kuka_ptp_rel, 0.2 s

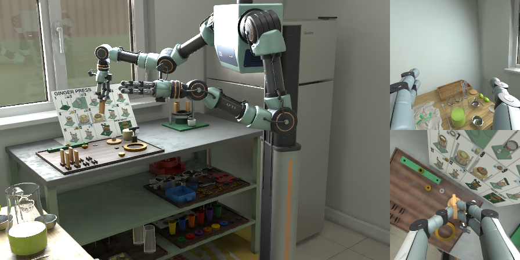R joints 45 34 53 19 -95 101, 599 -561 237, 9 -12 -99, -52 -85 5, 2, tips 0 -10 145, 12 9 146, -12 9 146. L joints -15 8 132 -4 -23 91, 549 248 418, 100 -2 8, -1 -98 -18, 126, tips 0 75 145, 12 -74 147, -12 -74 147. Torso joints 897. Base. Camera 657 1662 650, -23 -94 -26, -97 24 -1

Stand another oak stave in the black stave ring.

R: PTP_REL {A1 0.08, A2 0.10, A3 -0.32, A4 0.11, A5 0.19, A6 -0.15}
R: GRIP(0.0)
L: PTP_REL {A1 0.01, A2 -0.57, A3 0.10, A4 0.50, A5 -0.07, A6 -1.07}
SET_base({forward -25.4, left -42.0, turn_left -6.55})
